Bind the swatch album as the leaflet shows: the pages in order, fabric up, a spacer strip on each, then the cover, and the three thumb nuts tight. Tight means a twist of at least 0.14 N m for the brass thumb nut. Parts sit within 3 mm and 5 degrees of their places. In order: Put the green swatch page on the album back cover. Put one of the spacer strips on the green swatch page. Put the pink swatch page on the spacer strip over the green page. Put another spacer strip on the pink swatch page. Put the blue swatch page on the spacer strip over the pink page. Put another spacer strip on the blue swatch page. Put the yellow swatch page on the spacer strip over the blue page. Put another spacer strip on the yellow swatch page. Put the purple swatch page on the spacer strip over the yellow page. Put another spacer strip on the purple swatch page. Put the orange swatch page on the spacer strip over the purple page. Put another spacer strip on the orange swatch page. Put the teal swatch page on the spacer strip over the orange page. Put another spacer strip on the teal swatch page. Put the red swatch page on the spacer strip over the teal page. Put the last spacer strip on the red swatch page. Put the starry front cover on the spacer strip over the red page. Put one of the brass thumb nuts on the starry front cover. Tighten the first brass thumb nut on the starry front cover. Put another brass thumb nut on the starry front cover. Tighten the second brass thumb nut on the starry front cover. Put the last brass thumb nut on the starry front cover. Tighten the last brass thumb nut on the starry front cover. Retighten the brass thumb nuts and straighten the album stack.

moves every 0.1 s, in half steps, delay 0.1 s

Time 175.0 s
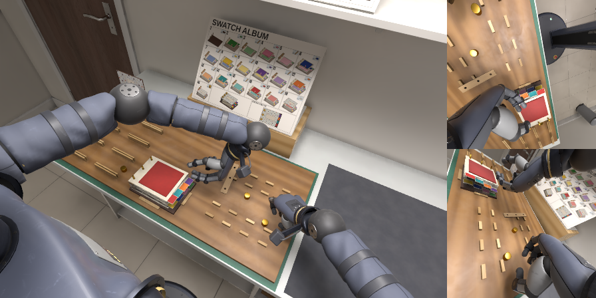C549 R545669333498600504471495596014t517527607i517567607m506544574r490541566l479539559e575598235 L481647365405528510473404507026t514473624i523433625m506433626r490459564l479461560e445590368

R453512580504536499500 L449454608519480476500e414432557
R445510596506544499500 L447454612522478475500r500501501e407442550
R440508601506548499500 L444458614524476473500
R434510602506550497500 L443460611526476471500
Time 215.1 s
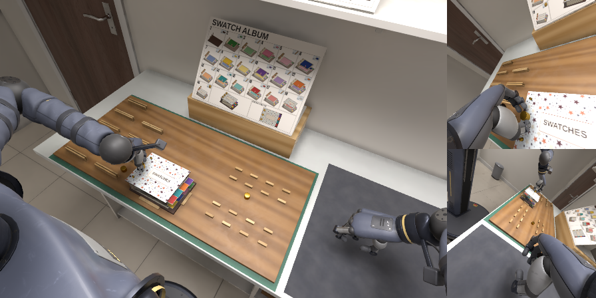C549 R588656309500600500412500548017t517524607i517569607m506543574r490540566l479539560e575592234 L439662374502600500529500404023t515472624i524434625m506434625r490460566l478461560e373601379

L500500500499454504500e547478514
L498500500500474502500
hold
hold
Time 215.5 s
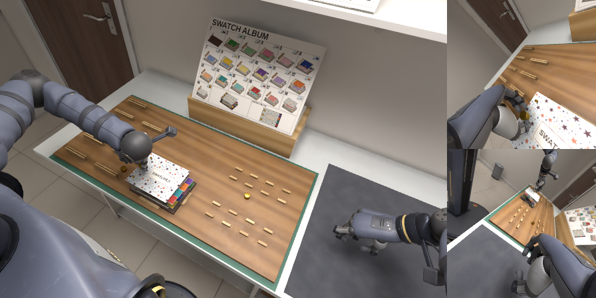C549 R588656309500600500412500548017t517524607i517569607m506543574r490540566l479539560e575592234 L440662374500600501561500421023t515472624i524434625m506434625r490460566l478461560e383598382

hold
L502498498498484502500t500498500i500501500m500501500e516490504
L502498498498472502500t500495500i500505500m500505500e523480507
L502498500500484500500e513480506
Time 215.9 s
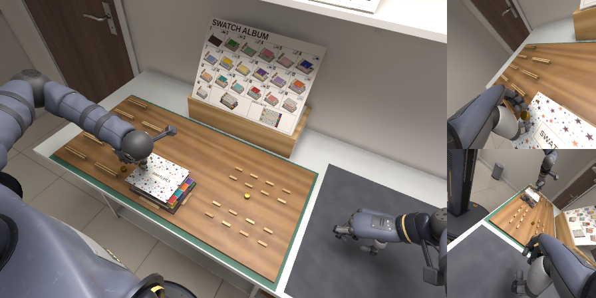C549 R588656309500600500412500548017t517524607i517569607m506543574r490540566l479539560e575592234 L439662374500600500566500424023t515472624i524434625m506434625r490460566l478461560e384597383

L500498500500508500500t500496500i500505500m500505500e503474504
L498498500500534500500t500501500i500505500m500505500e494464503
L498500500500556500500i500505500m500499500
L498500498500580500500t500496499i500501499m500501499e452470496
